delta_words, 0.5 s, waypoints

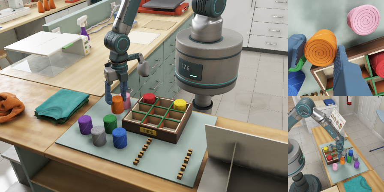R -115 597 935, 0 100 0, 88 0 47, 51. Base. Camera 703, -2 53 85, 100 4 0

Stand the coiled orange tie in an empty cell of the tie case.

R right 94 up 59 away 17 tipaway 0 close 8 B500500500
